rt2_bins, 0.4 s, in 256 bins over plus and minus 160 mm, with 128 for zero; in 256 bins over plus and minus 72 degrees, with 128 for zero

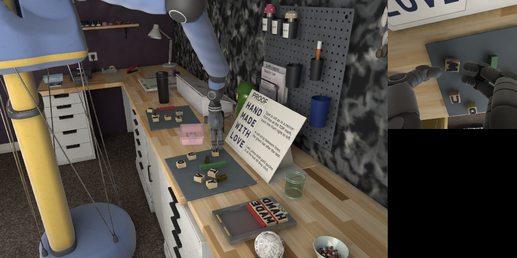R 617 -482 792, -1 0 -100, -38 -93 1, 41, tips 0 -33 159, 15 31 160, -15 31 160. Base. Camera -36 -1573 1460, 41 82 -41, 89 -46 -4

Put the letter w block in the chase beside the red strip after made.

0 128 129 116 128 128 128 185 128 128 128 128 128 128 128 128 128 128 128 128
